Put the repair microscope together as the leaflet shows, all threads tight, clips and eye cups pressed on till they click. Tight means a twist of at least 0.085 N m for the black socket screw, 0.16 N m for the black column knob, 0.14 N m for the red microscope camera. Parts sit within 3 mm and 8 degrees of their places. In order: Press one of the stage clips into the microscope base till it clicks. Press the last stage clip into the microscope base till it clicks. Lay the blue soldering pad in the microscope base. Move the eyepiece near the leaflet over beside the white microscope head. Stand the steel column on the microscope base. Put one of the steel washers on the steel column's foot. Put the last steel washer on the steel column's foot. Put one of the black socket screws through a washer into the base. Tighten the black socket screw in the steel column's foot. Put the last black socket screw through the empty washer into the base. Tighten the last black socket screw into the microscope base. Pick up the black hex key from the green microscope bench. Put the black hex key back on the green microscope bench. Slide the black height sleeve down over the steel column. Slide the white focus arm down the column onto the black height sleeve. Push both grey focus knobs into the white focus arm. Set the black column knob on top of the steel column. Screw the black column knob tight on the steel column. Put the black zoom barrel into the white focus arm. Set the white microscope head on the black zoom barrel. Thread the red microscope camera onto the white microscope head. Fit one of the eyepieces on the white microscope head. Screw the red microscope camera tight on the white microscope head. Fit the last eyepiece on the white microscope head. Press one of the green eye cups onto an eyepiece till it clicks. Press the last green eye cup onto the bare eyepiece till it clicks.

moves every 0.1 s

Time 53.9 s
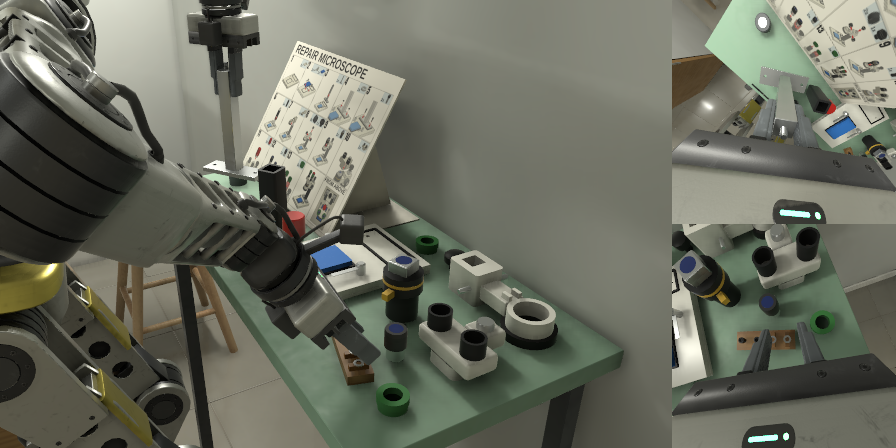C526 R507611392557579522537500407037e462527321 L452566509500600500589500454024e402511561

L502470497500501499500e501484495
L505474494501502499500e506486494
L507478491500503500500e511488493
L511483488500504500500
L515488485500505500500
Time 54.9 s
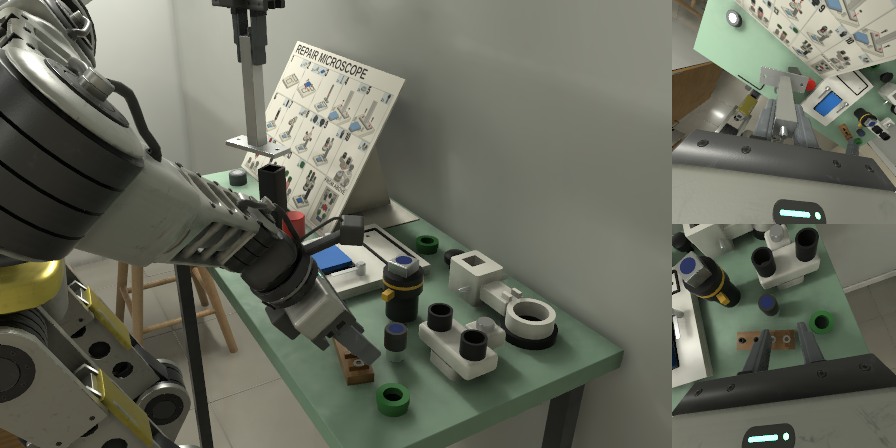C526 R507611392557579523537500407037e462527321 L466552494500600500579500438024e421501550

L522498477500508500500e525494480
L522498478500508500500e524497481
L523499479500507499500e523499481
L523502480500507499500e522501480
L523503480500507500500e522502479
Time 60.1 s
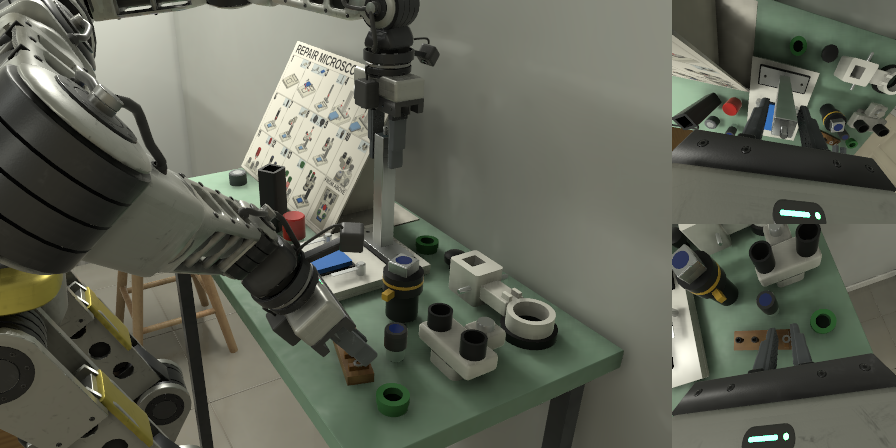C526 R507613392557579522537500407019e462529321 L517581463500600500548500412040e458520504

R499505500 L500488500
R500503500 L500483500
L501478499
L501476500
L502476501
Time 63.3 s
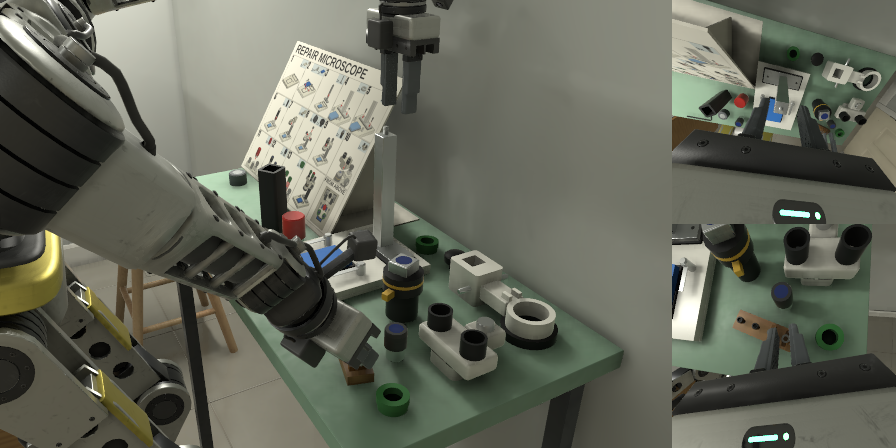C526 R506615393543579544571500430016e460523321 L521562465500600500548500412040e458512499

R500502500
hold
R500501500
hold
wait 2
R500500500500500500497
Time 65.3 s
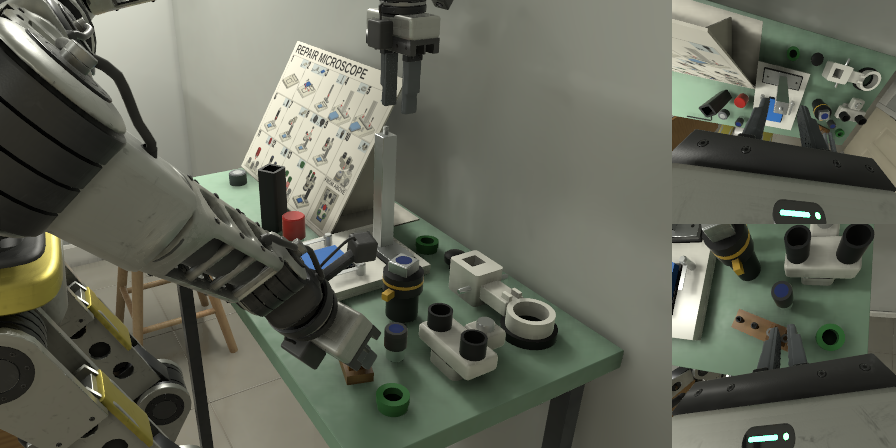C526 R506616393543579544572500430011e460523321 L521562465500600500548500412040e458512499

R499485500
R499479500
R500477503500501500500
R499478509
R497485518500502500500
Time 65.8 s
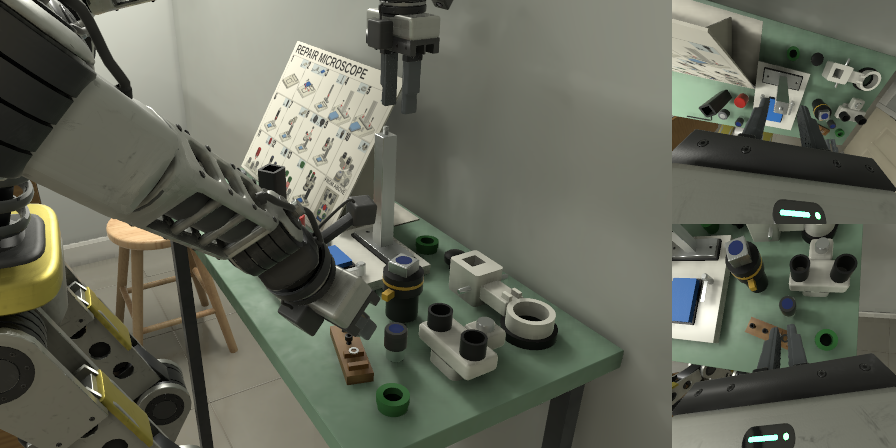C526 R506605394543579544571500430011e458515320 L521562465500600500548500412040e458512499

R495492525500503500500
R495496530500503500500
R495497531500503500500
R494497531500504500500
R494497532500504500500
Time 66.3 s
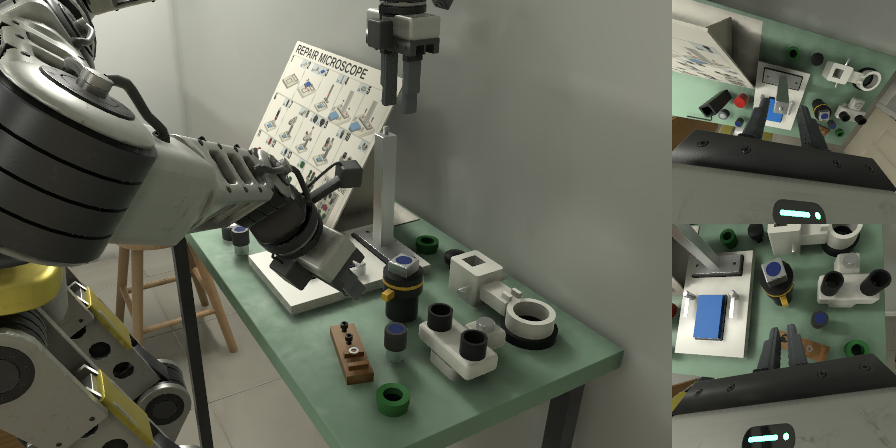C526 R503602410546579541567500425011e464530322 L521562465500600500548500412040e458512499

R494497532500503500500e519540516
R494498532500503500500e520539521
R494498532500504500500e520540525
R494499531500504500500
R495498531500504500500
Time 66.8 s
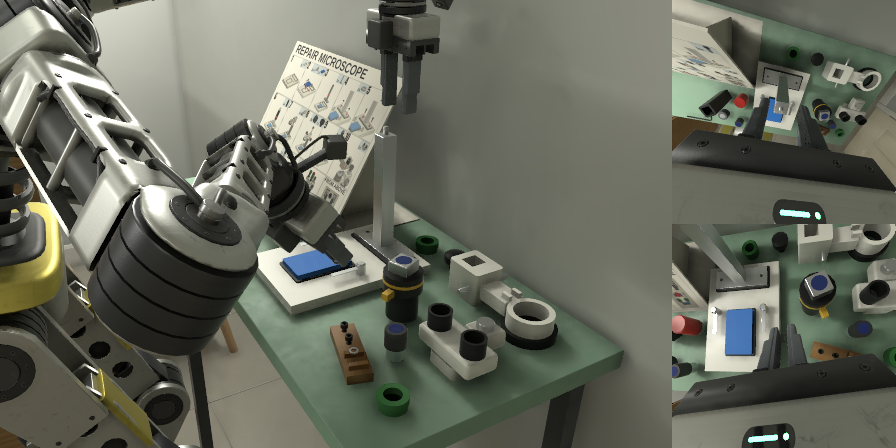C526 R500601427548579538561500421011e475553335 L521562465500600500548500412040e458512499

R495498532500503500500
R495498532500503500500
R495499531500504500500
R498500531500504500500
R501501531500504500500
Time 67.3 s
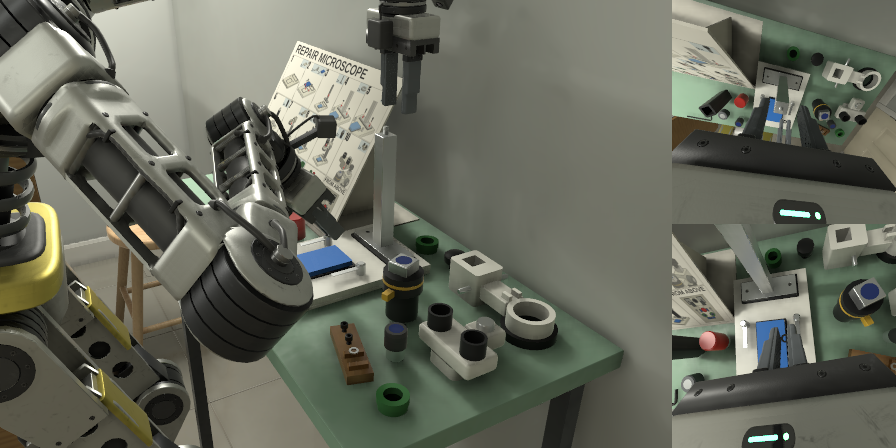C526 R498600445551579534556500417011e482570356 L521562465500600500548500412040e458512499

R504503531500504500500
R506505530500504500500e507511535
R509506529501504499500e506507533
R510507529501504499500
R511507528500503500500
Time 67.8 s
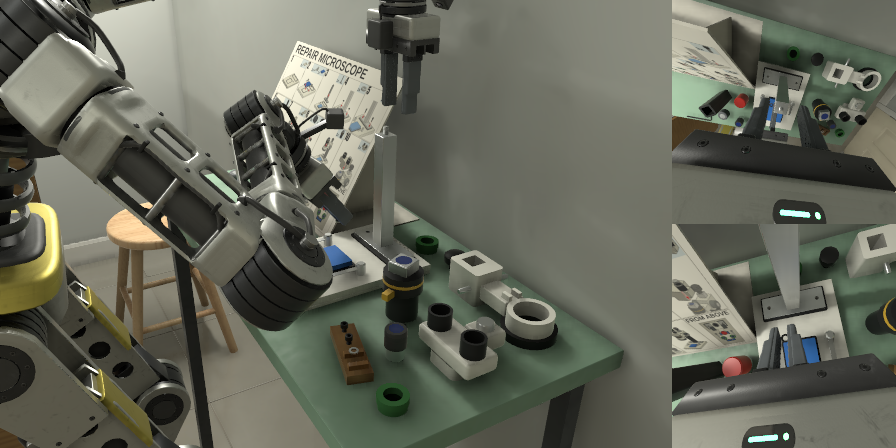C526 R502603461554579530549500413011e485576375 L521562465500600500548500412040e458512499

R513508527500503500500
R517511523
R520513518
R519513513
R514514508
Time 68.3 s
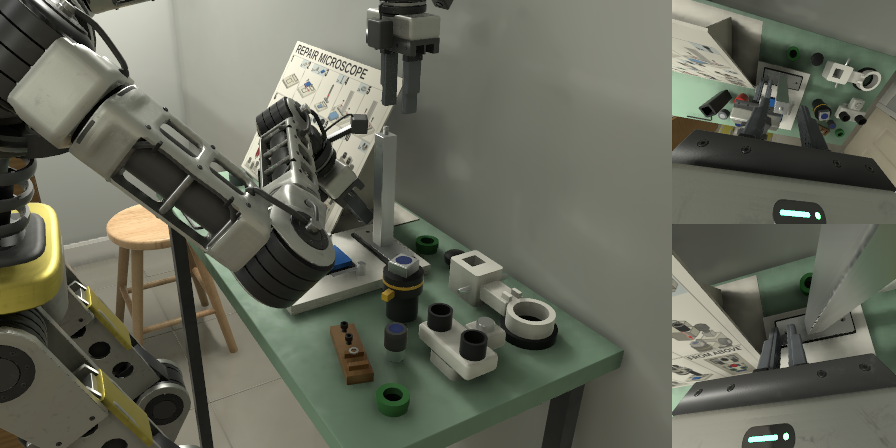C526 R511609472555579528546500411011e485577386 L521562465500600500548500412040e458512499

R507512504
R502509501
R500504500
hold
hold
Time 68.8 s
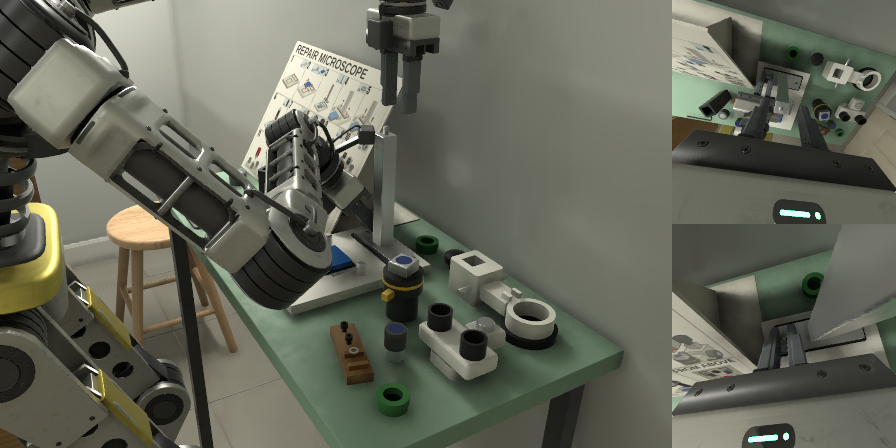C526 R513613473555579529547500412011e485578386 L521562465500600500548500412040e458512499

R499501499500501501500
hold
R499502500
R500502500
R500502500
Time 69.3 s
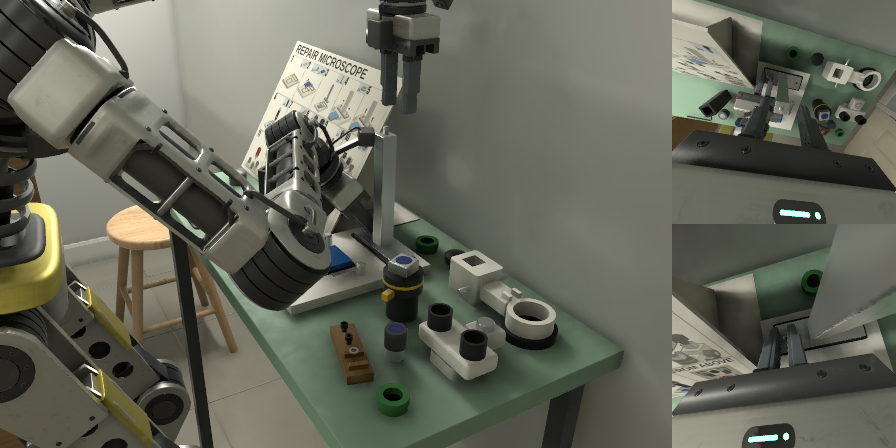C526 R513614473554579528546500411011e484578386 L521562465500600500548500412040e458512499

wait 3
R500501500
hold
R500502500
hold
hold
R500502500500500500514
R500502500500500500506
R501502498499500500497
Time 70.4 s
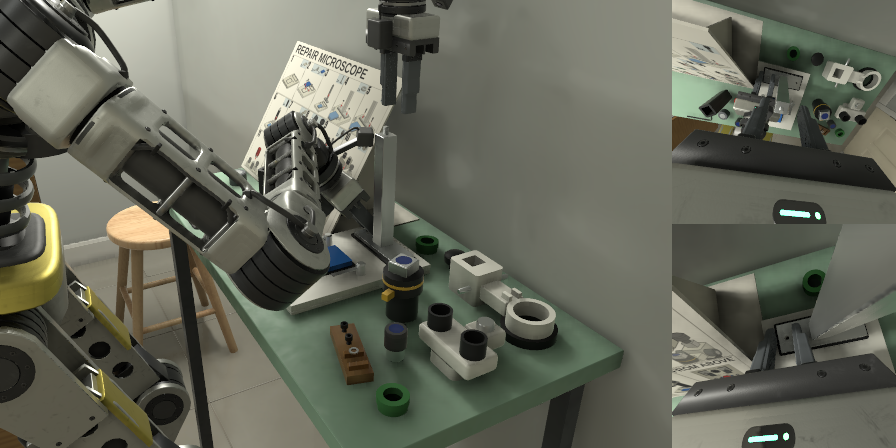C526 R513614473555579529546500411017e484579386 L521562465500600500548500412040e458512499

R501502499500500501497
R500502499500500500497
hold
R500502500
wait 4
R500498500
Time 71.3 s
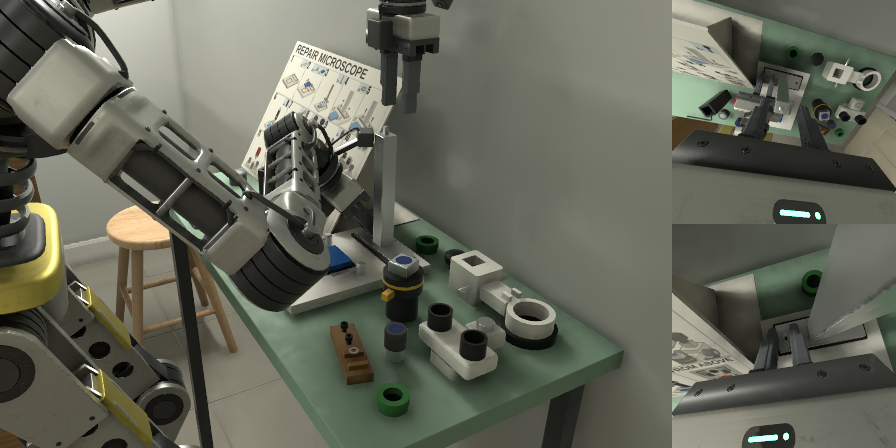C526 R513614473555578529546500411017e484579386 L521562465500600500548500412040e458512499

R498493499
R494485497e505495498
R490481493
R484480488
R479482482500499500500
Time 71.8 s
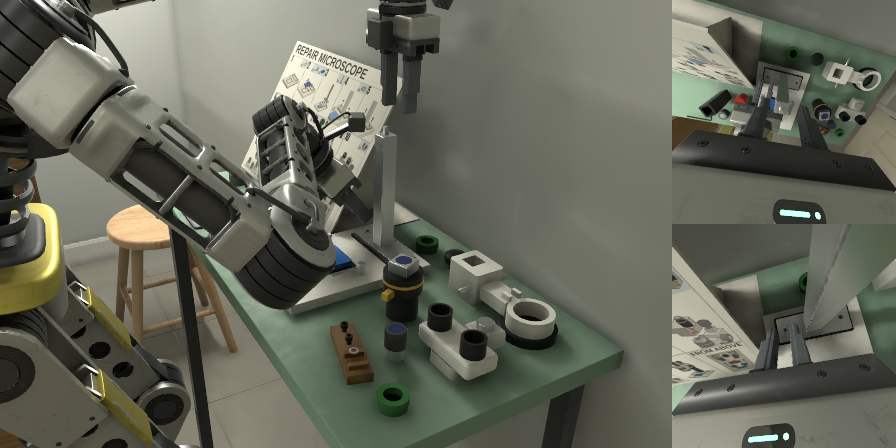C526 R508606470555579529546500411017e486577384 L521562465500600500548500412040e458512499

R481487475500497500500
R487491471500496500500
R491494468499494500500
R493495466499493500500
R493496465500493501500e496482455
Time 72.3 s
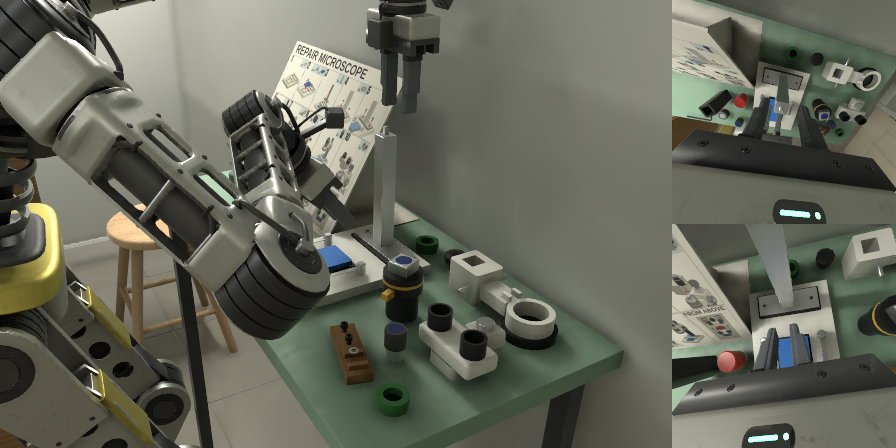C526 R501601454552579533554500416017e484574366 L521562465500600500548500412040e458512499

R494497465500494500500e494478454
R496499465500494500500
R497500465500494500500
R500501465500494500500
R503502465500494500500
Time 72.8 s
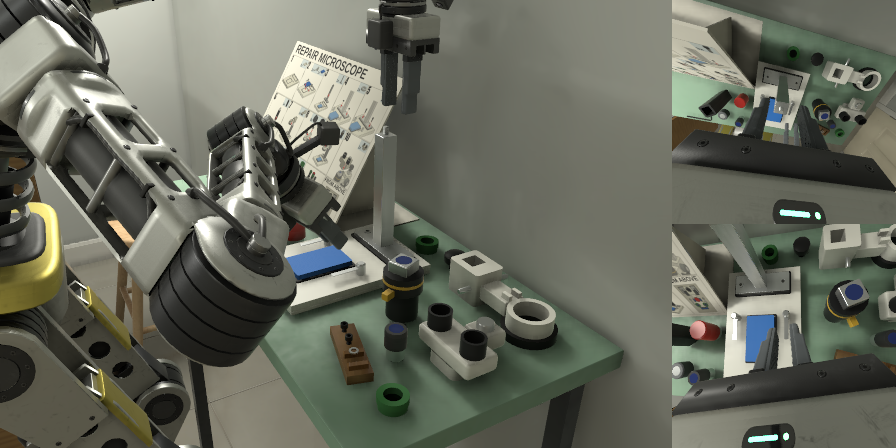C526 R498600435548579539564500423017e478559341 L521562465500600500548500412040e458512499

R504503465500494500500
R505504465500495500500
R507504465500495500500
R507504465500495500500
R506505465500495500500
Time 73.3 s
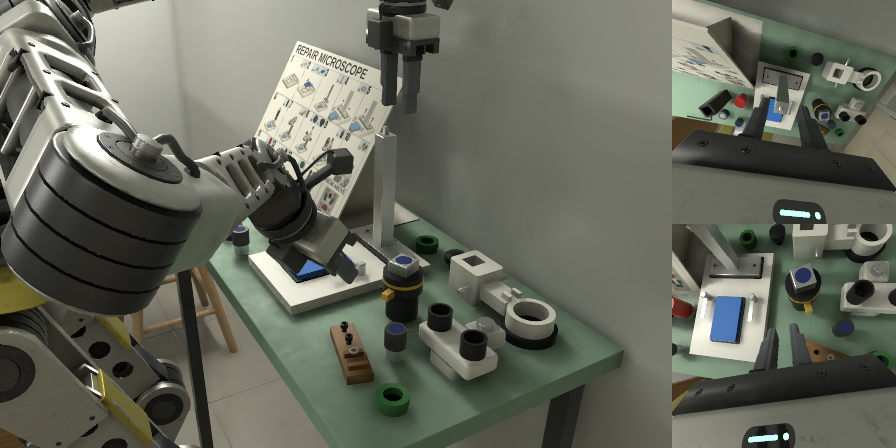C526 R501602416543579544571500430017e467535324 L521562465500600500548500412040e458512499

R506507465500495501500
R506509467500496501500
R505512472500497500500
R505518481
R504522490500499500500
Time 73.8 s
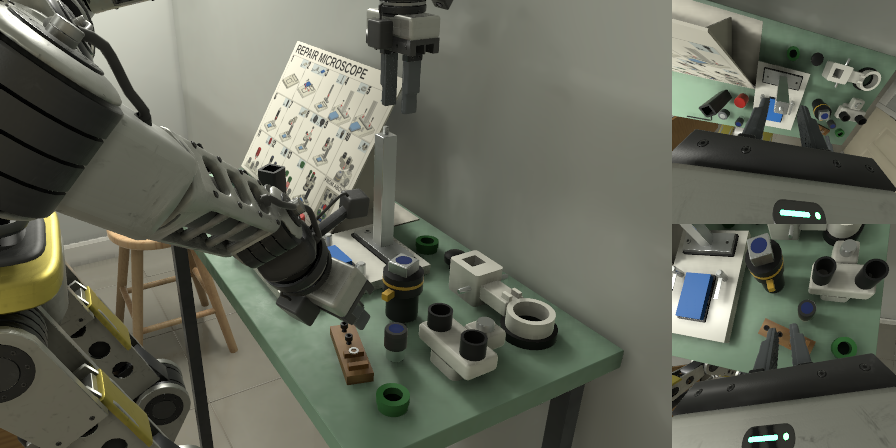C526 R504607400540579547576500435017e460522321 L521562465500600500548500412040e458512499

R502518495
R501511497
R500505499
hold
hold
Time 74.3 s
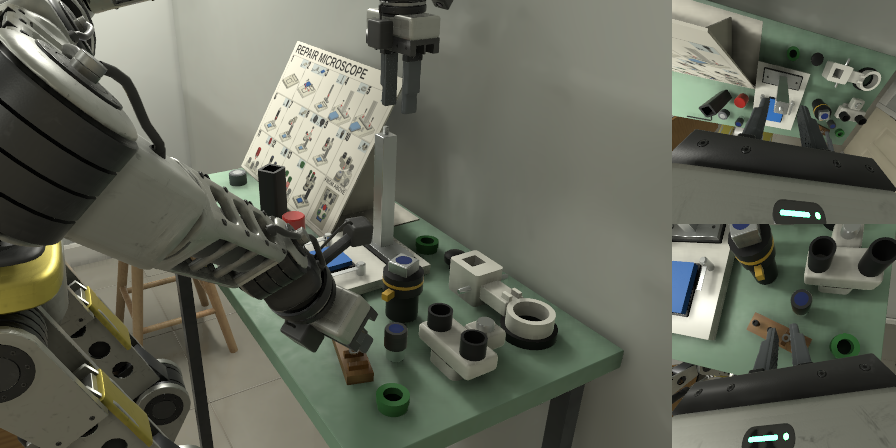C526 R505614398540579547576500435017e461525321 L521562465500600500548500412040e458512499

hold
R501501500500502500500
R501501500500503500500
R501502500500502500500
R500502499
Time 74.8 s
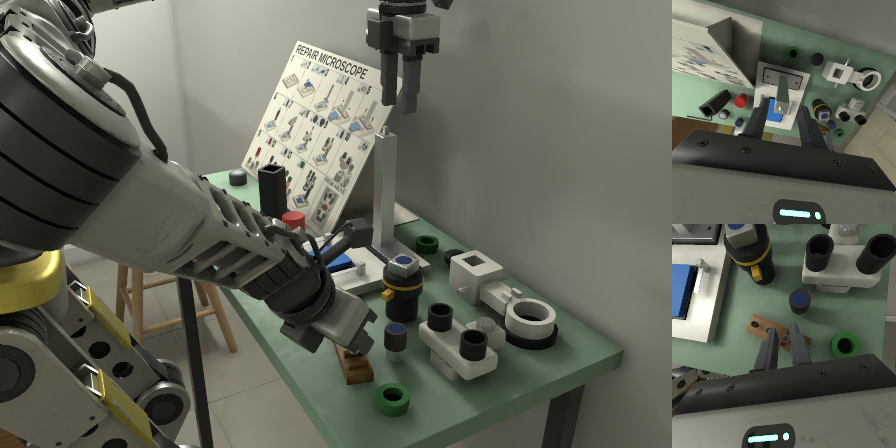C526 R505615398541579546574500433017e462525321 L521562465500600500548500412040e458512499

R500503499
hold
R500502500
hold
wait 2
R499500501
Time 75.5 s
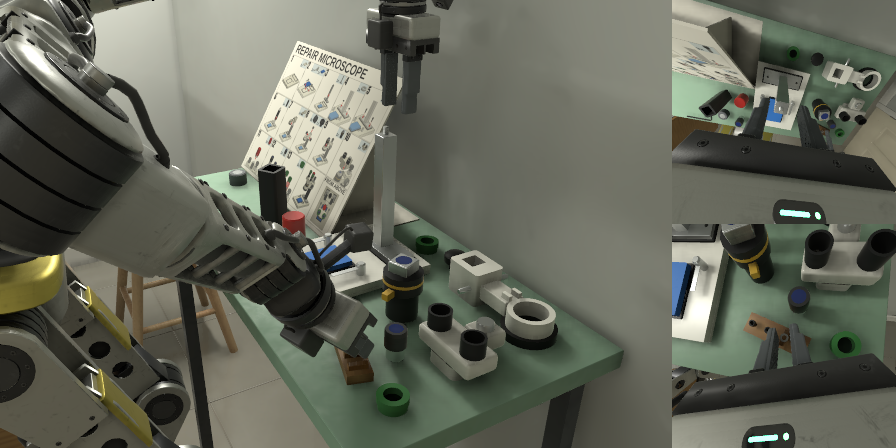C526 R505615398541579546574500433017e462526321 L521562465500600500548500412040e458512499

hold
hold
R500501500
hold
hold
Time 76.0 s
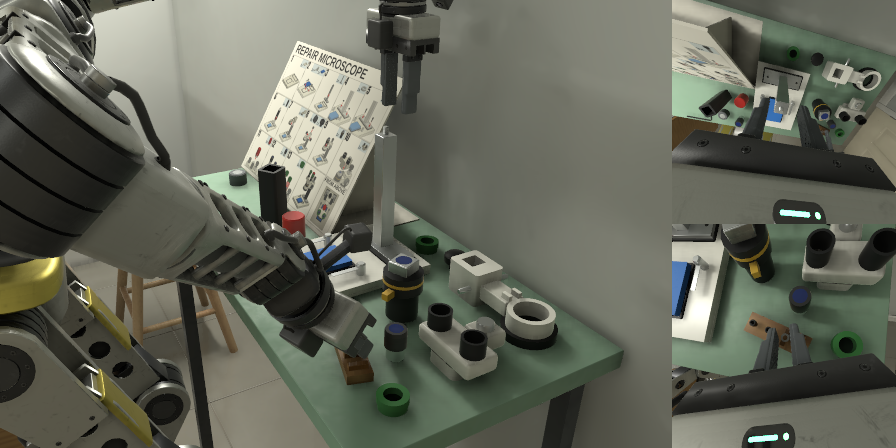C526 R505616398541579546574500433017e462526321 L521562465500600500548500412040e458512499

R500500500500500500497
hold
R500500500500500500497
hold
R500500500500500500497
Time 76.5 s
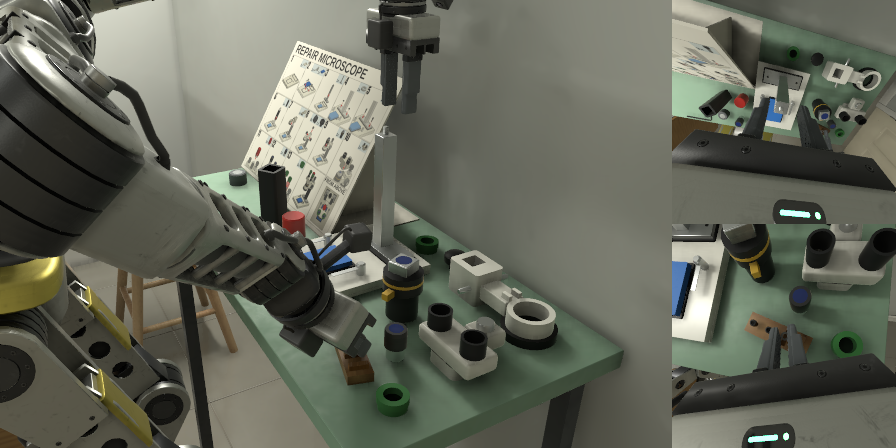C526 R505616398541579546574500433011e462526321 L521562465500600500548500412040e458512499

hold
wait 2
R500499500
hold
R500498500
hold
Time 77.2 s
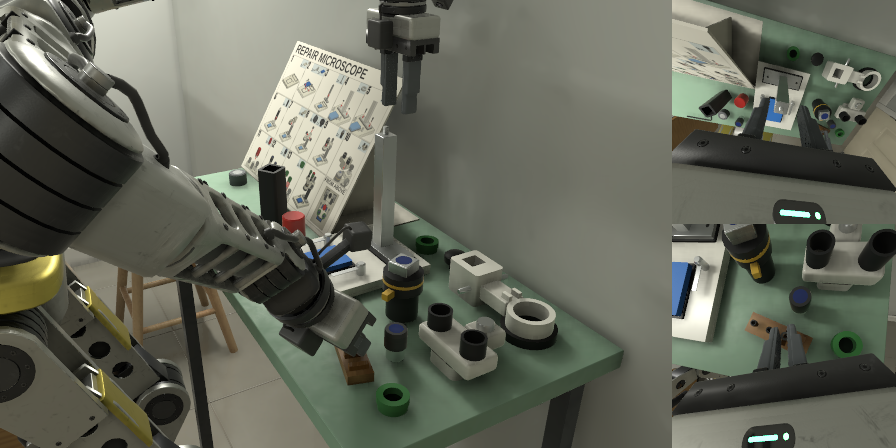C526 R505615398541579546574500433011e462526321 L521562465500600500548500412040e458512499

hold
hold
R501496500
R501492501
R500486503
R500482507500501500500
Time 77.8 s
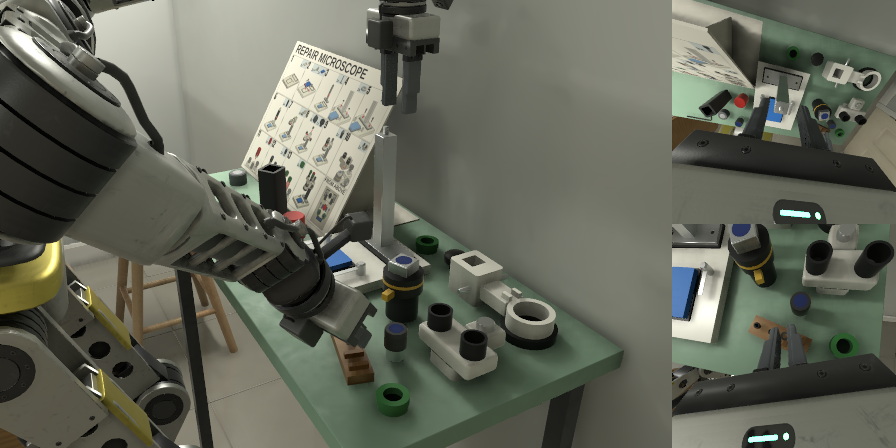C526 R505612399541579546574500433011e461524321 L521562465500600500548500412040e458512499

R500486516500502500500
R500493525500502500500
R500498532500503500500
R499500534500503500500
R499499534500504500500
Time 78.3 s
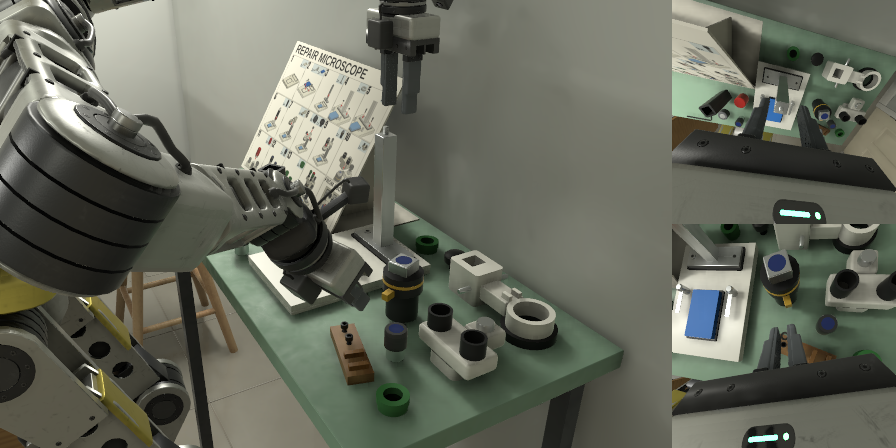C526 R505608412543579544571500430011e466536324 L521562465500600500548500412040e458512499

R499499533500504500500
R500498533500505499500e519538524
R501498533500506499500
R500497534500507500500
R501497533500508500500
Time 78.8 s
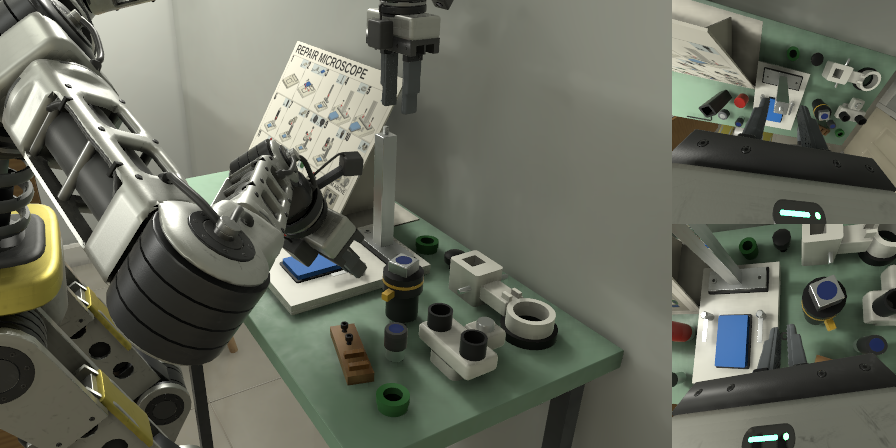C526 R505607431548579539563500423011e476557337 L521562465500600500548500412040e458512499

R504498531500508500500
R507499528500508500500
R514501525500507500500
R520503523500506500500
R524505520500505500500
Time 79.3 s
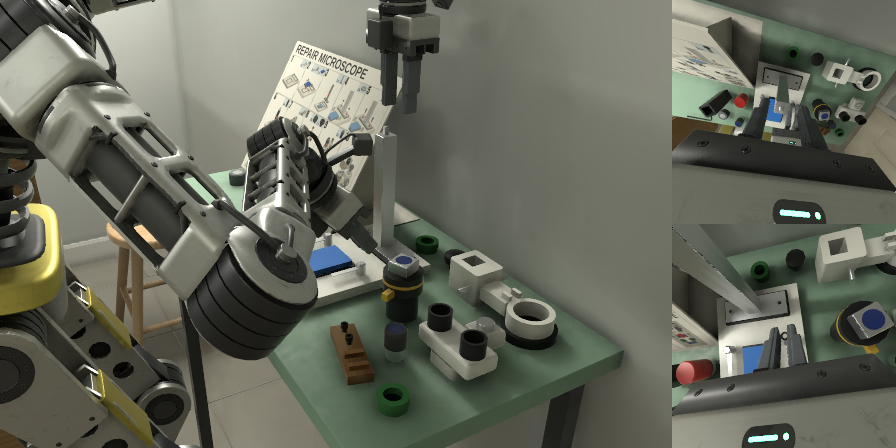C526 R511607446553579532552500414011e483570356 L521562465500600500548500412040e458512499

R525506518500505500500
R522509515
R518511512e504501513
R512510507e502500507
R507507504e501501504
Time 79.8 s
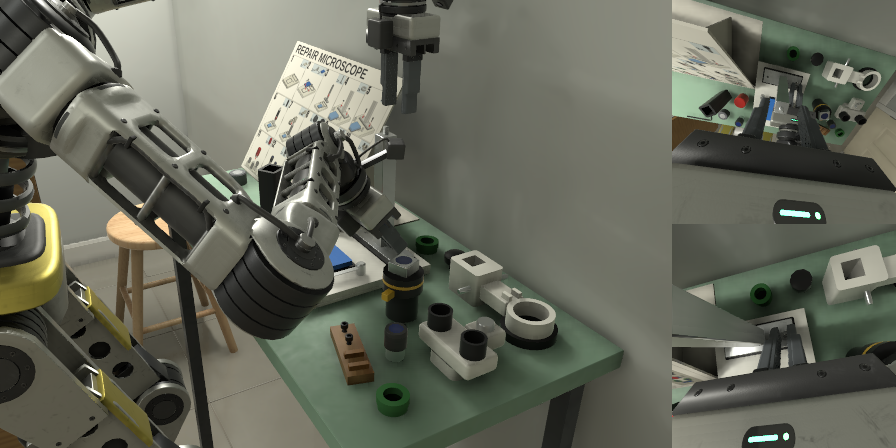C526 R522612453554579529548500412011e485572365 L521562465500600500548500412040e458512499

Re500501502
hold
R500500500
R500500500500501500500
hold
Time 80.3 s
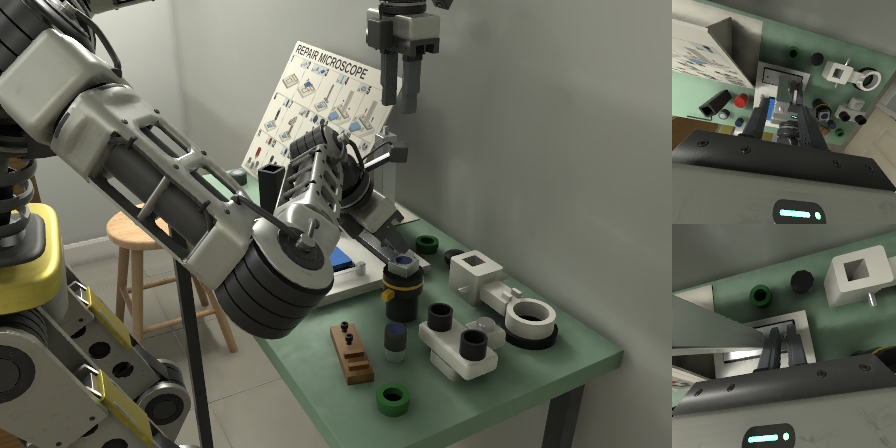C526 R523612453554579529548500412011e485572366 L521562465500600500548500412040e458512499

R500500500
hold
R501501500
R501502499
R500503499
hold
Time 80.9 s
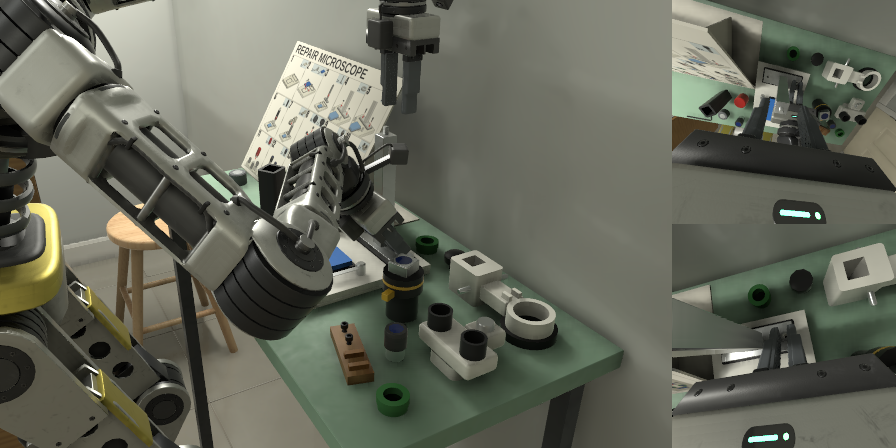C526 R523613453554579529547500412011e485572366 L521562465500600500548500412040e458512499

R500501500
hold
hold
R500501500
hold
R500501500
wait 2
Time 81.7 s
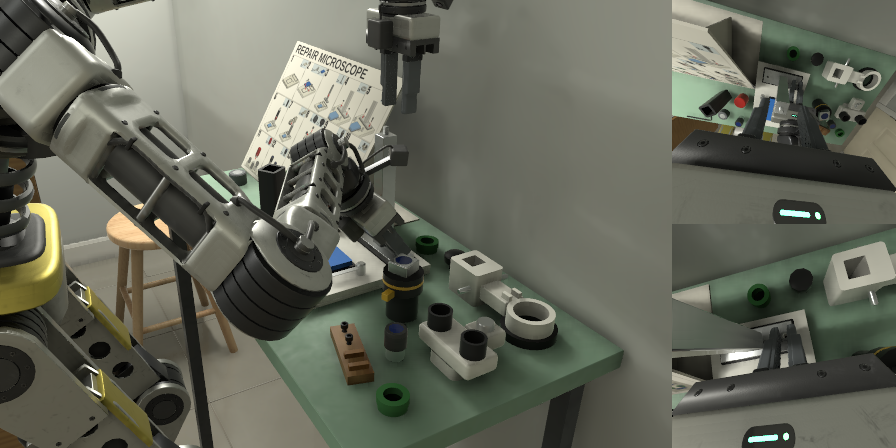C526 R523614453554579529547500412011e485572366 L521562465500600500548500412040e458512499

R500500500500500500506
hold
hold
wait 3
R498497499500500500504
R496494497
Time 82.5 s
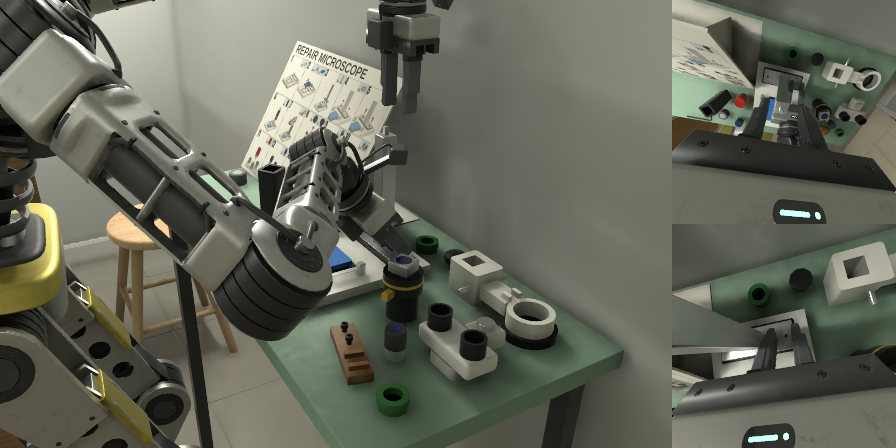C526 R522613453554579529547500412021e485572365 L521562465500600500548500412040e458512499

R492489495500499500497
R489485493500497500500
R485487489499493501500
R481491486498489503500
R480494485498487503500
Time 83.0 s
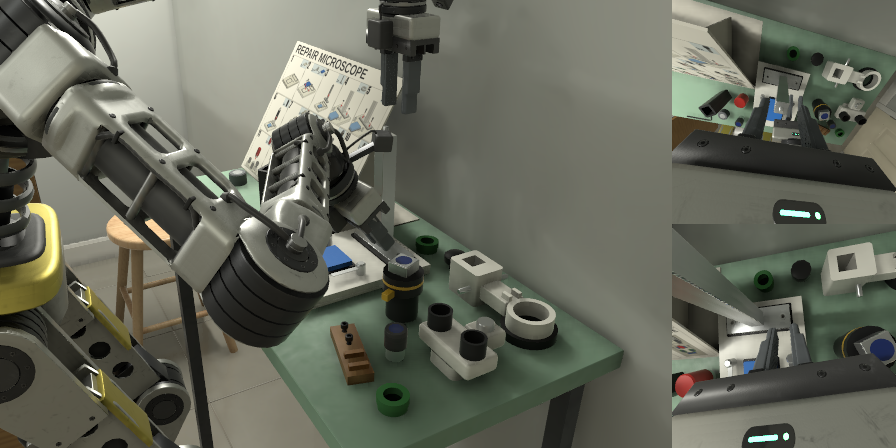C526 R514607447548581534558500419018e484568358 L521562465500600500548500412040e458512499

R481494484498486503500
R484495484498486503500
R488497484498486502500
R492499484498486501500
R494501484498486501500
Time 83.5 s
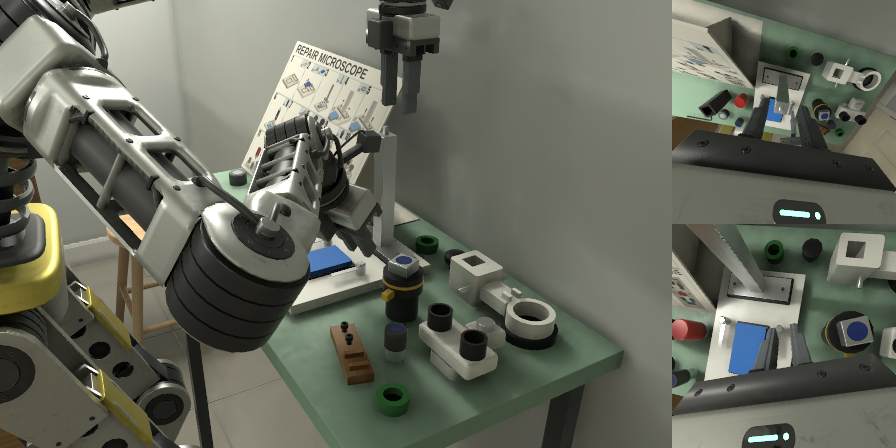C526 R507605438535584542577499437018e481559345 L521562465500600500548500412040e458512499

R496501484499486501500
R497501484499486501500
R496501484498486501500
R496502484498487501500
R496502484498487501500
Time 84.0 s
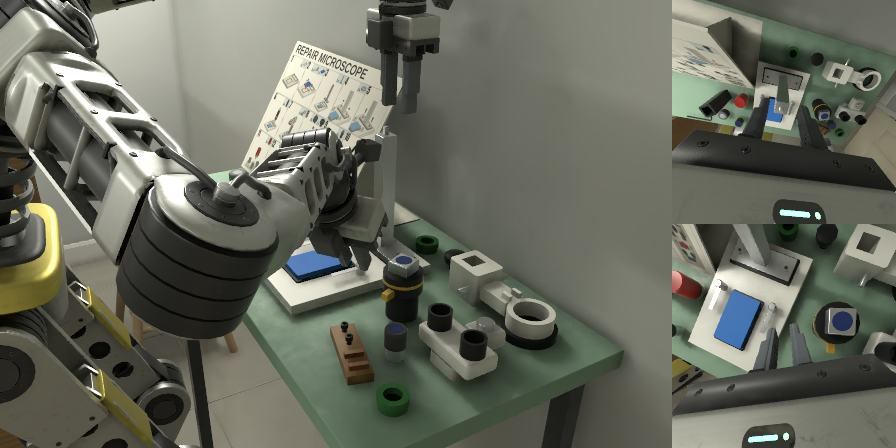C526 R505606430522585547591499459018e477549335 L521562465500600500548500412040e458512499

R496502484498486501500
R497501483498485501500
R497501483498486501500
R496501484498486501500
R496502483498486500500
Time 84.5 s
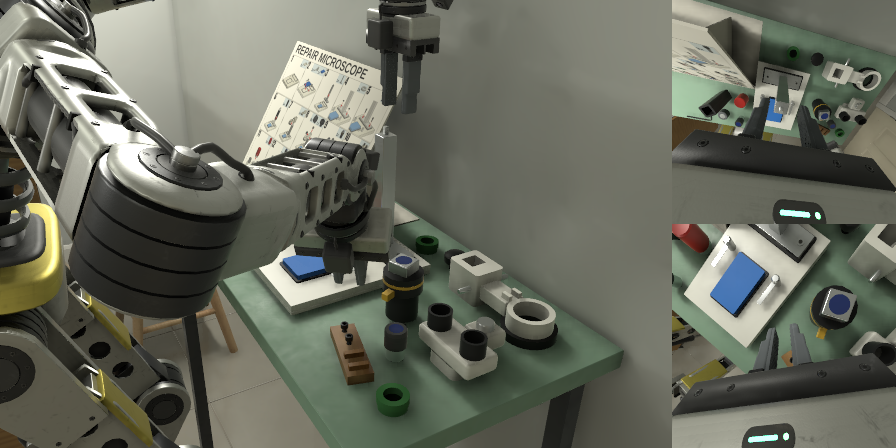C526 R503606421508587548599499484018e473542330 L521562465500600500548500412040e458512499

R497502481499486500500
R498503479499486501500
R500504475499485501500
R500505472499486500500
R501509476500489499500
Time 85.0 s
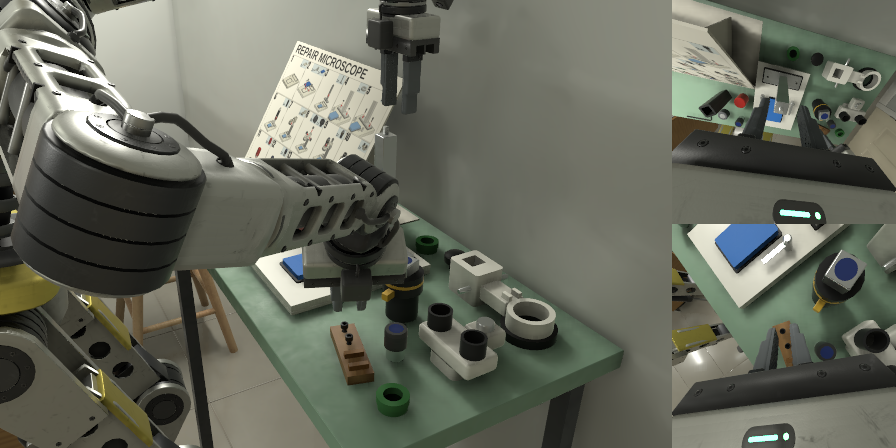C526 R502608408495588547600500510018e469535325 L521562465500600500548500412040e458512499

R500512483500492500500
R500511491
R500509497
R500505500
R500502500
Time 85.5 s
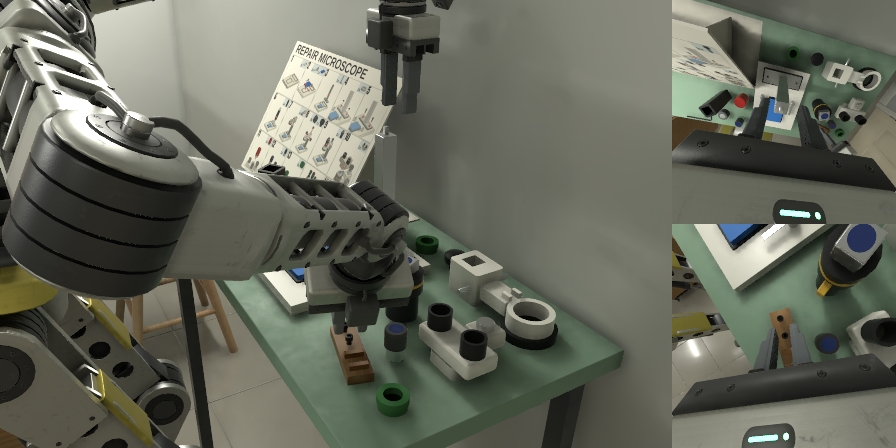C526 R502613404493588547599500515018e468535325 L521562465500600500548500412040e458512499

hold
hold
R500501501
R500503501
R499505501
R499505501
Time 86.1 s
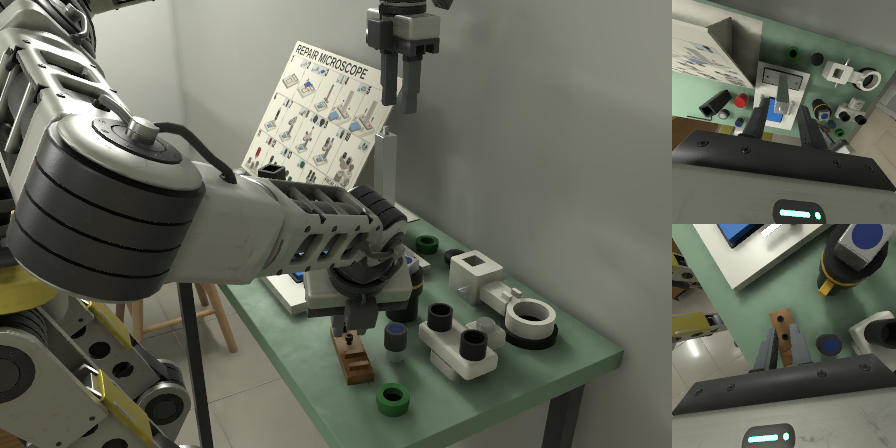C526 R502615405493588547599500515018e468536325 L521562465500600500548500412040e458512499

R500505501
R500504500
hold
hold
hold
R500500500499500500482
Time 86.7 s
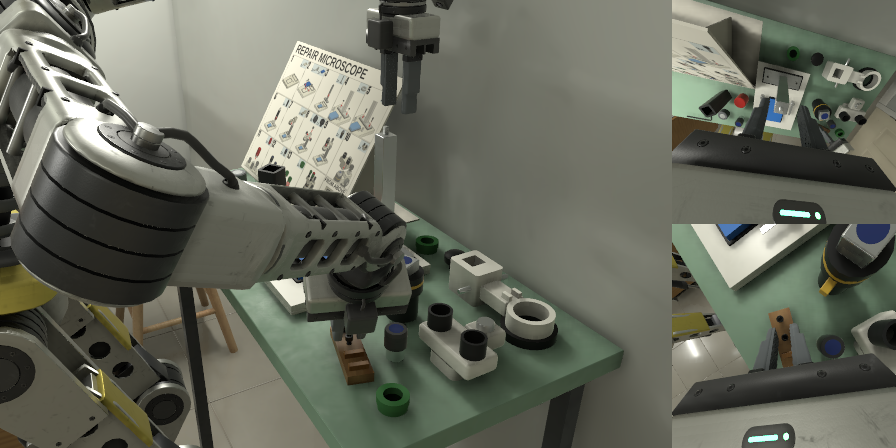C526 R502616405493588547599500515018e469537325 L521562465500600500548500412040e458512499

hold
hold
hold
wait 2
R500498501
R500496501
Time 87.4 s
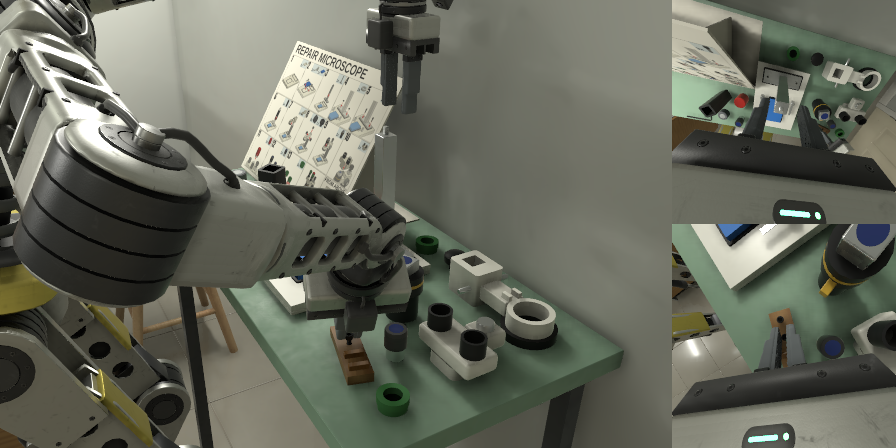C526 R502615405493588546599500515009e469537326 L521562465500600500548500412040e458512499

R500493500
R500491499
R500490499
R500490500
R500491501
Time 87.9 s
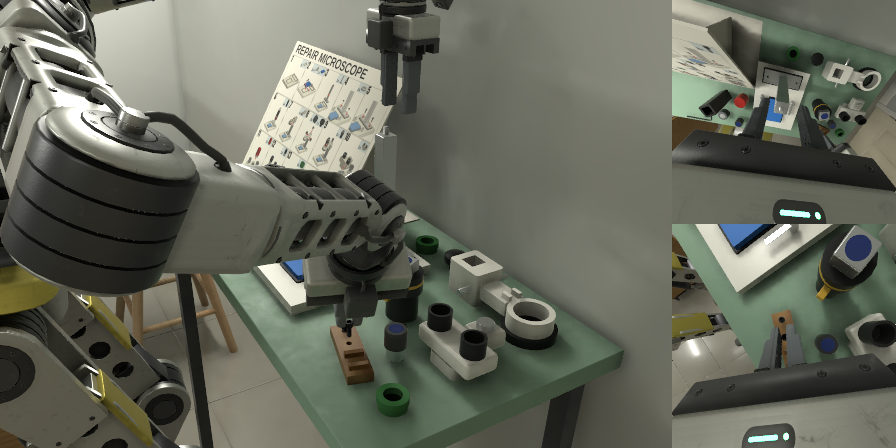C526 R502610405493589546599500515009e468535325 L521562465500600500548500412040e458512499

R500493500
R500496500
hold
hold
hold
R499497501
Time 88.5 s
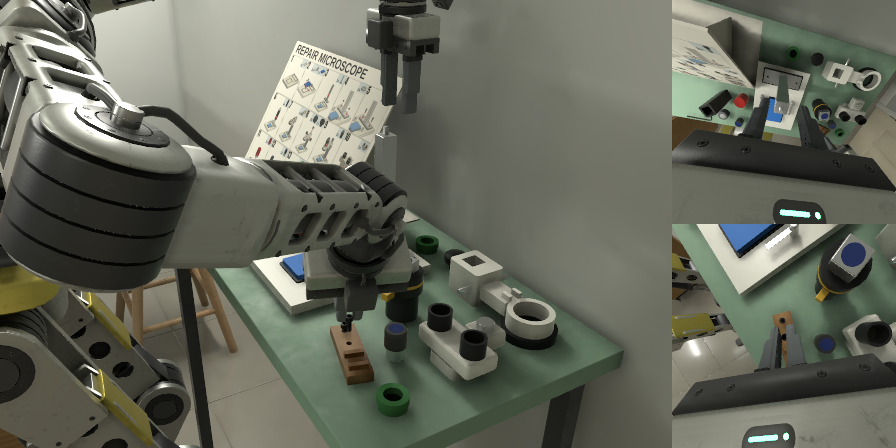C526 R502609405493589546599500515009e468534325 L521562465500600500548500412040e458512499

R499493504
R499488508
R499485513
R499488521500499500500
R499493529500498500500
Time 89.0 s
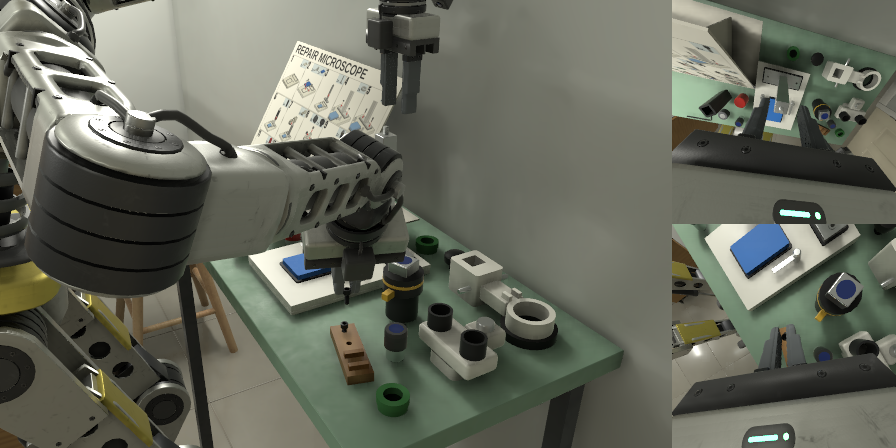C526 R501603411493589546599500515009e470536326 L521562465500600500548500412040e458512499

R499495532500498500500e519517516
R499496533500498500500
R500496532500498500500
R501497530500497500500
R504497529501495500500
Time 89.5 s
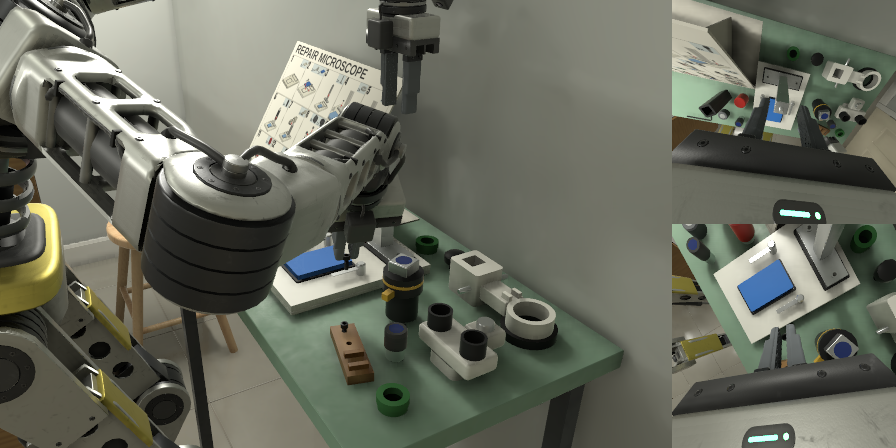C526 R502601430490589545598500521009e480545337 L521562465500600500548500412040e458512499

R508498527500492500500
R512499525500490500500
R514501524500489500500
R515502522500487499500
R515501519500487499500
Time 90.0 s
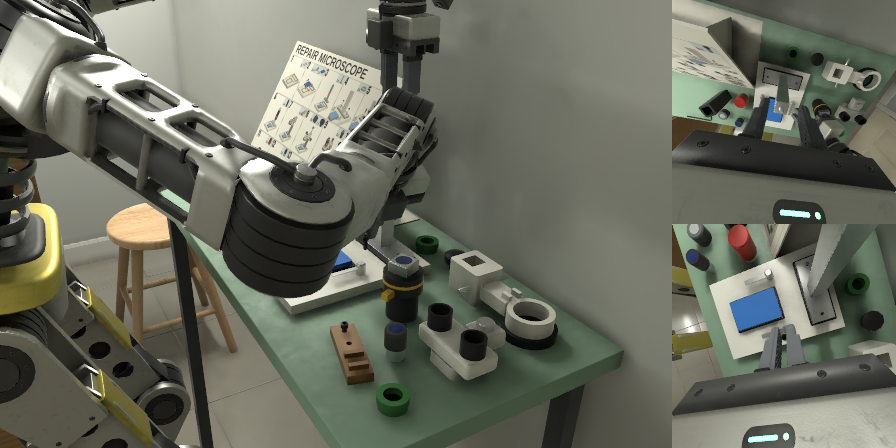C526 R509601443481589542591500541009e490552352 L521562465500600500548500412040e458512499

R514501516500487500500
R512502514500487500500
R510503511500486500500
R508503508500486500500
R508502506500487500500
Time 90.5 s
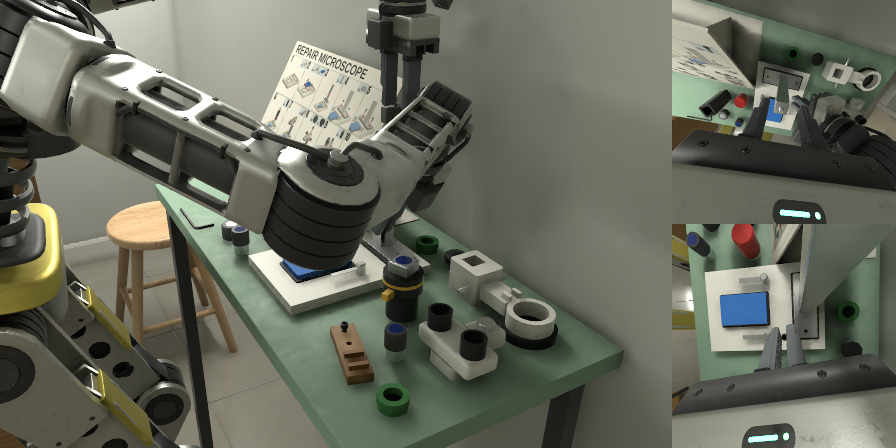C526 R514602449471588537579501561009e496554365 L521562465500600500548500412040e458512499

R508503506500487500500
R508503507500487499500
R508503507500487499500
R507503506500487500500
R507503506500487500500
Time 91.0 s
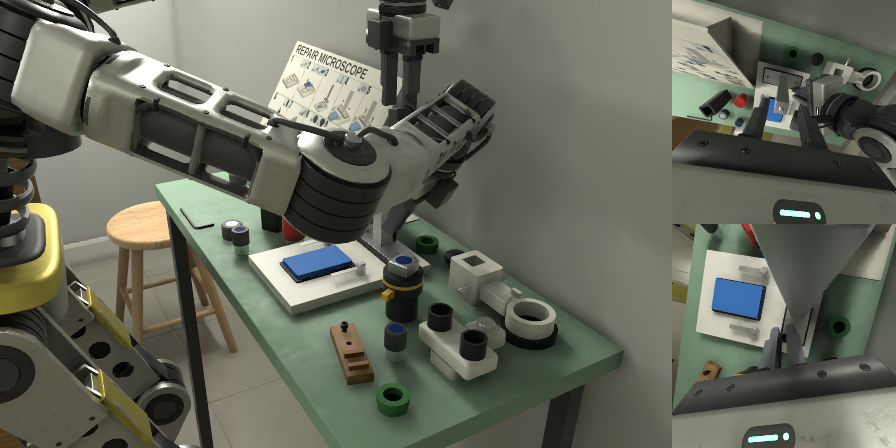C526 R519604453462588528559500580009e499554377 L521562465500600500548500412040e458512499

R505507505500490500500
R504511503500494500500
R502511501500497499500e501499506
R501508500
R500504500500500500500
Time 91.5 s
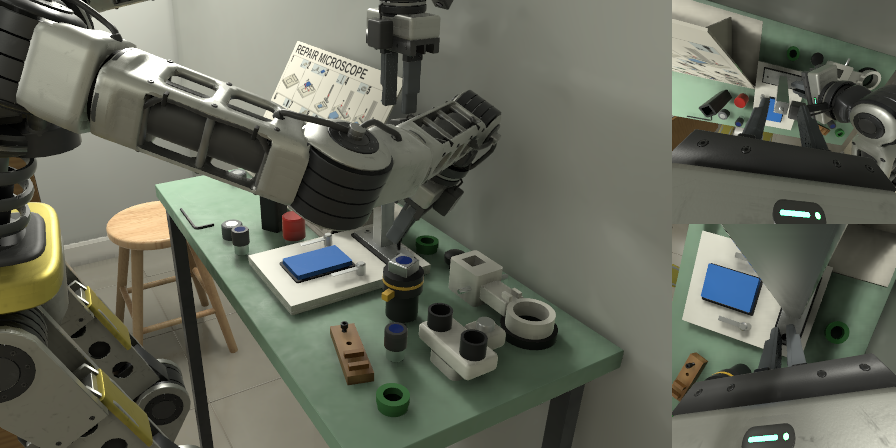C526 R520608454460589524552500585009e499554382 L521562465500600500548500412040e458512499

R500502500
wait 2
R500500500
R500501500500500499500
R500503500499500499500
R499503500499500499500
